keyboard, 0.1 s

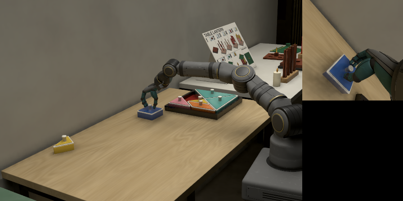R -34 646 1888, -3 100 7, -82 -6 56, 32, tips 12 17 104, 18 61 105, 3 62 105. Base. Camera 1497, -1 31 95, 100 4 0

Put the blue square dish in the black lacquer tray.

-
